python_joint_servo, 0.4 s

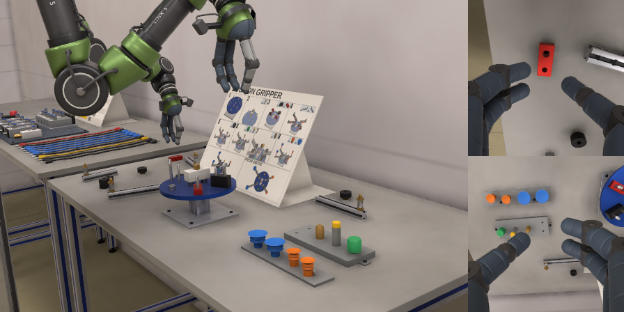R joints 10 4 132 -38 -111 -137, 426 -344 347, 0 0 -100, -26 96 0, 30, tips 0 -24 146, 12 23 147, -12 23 147. L joints 40 18 65 36 -101 65, 471 464 75, 0 0 -100, 22 -97 0, 30, tips 0 24 145, 12 -23 146, -12 -23 147. Torso joints 833. Base. Camera 56 -1403 490, 31 92 -25, 94 -33 -5
right.servo_j([0.171, 0.066, 2.298, -0.671, -1.933, -2.394])
right.gripper.move(0.030)
right.move_thumb(0.000, -0.024, 0.146)
right.move_index(0.012, 0.023, 0.147)
right.move_middle(-0.012, 0.023, 0.147)
left.servo_j([0.693, 0.314, 1.130, 0.622, -1.762, 1.126])
left.gripper.move(0.030)
left.move_thumb(0.000, 0.024, 0.145)
left.move_index(0.012, -0.023, 0.146)
left.move_middle(-0.012, -0.023, 0.147)
torso.move(0.833)
base.move(0.000, 0.000, 0.000)

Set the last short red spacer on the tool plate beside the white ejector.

right.servo_j([0.172, 0.065, 2.299, -0.672, -1.933, -2.394])
right.move_thumb(0.000, -0.024, 0.145)
left.servo_j([0.697, 0.338, 1.020, 0.614, -1.695, 1.067])
